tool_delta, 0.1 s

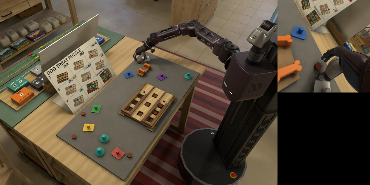R 6 1076 1332, -1 100 0, -100 -1 6, 42, tips 13 12 105, 20 67 105, 5 67 105, -8 34 55, -18 33 50. Base. Camera 1120, 0 73 68, 100 0 0

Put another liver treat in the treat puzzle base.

R501499505500500500499t500500500i500500500m500500500r500500499l500500500 B500500500
